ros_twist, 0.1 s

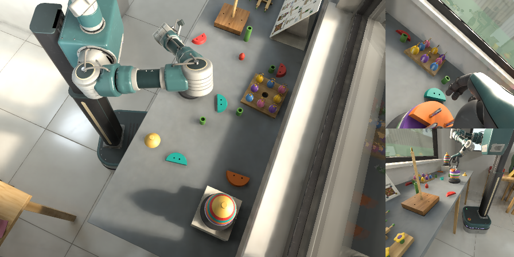R 402 69 965, 17 -7 -98, 92 -34 18, 57, tips 15 11 125, 24 82 125, 6 83 126, -10 40 66, -21 39 60. Base. Camera 384 -653 2061, 1 38 -93, 100 5 4

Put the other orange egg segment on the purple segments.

twist: {linear: {x: 0.026, y: -0.059, z: 0.138}, angular: {x: 0.00, y: 0.00, z: -0.22}}
gripper: {position: 0.057}
thumb: {thumb_x: 0.000, thumb_y: 0.000, thumb_z: 0.000}
index: {index_x: 0.000, index_y: 0.000, index_z: 0.000}
middle: {middle_x: 0.000, middle_y: 0.000, middle_z: 0.000}
ring: {ring_x: 0.000, ring_y: 0.000, ring_z: 0.000}
little: {little_x: 0.000, little_y: 0.000, little_z: 0.000}
cmd_vel: {linear: {x: 0.000, y: 0.000}, angular: {z: 0.00}}
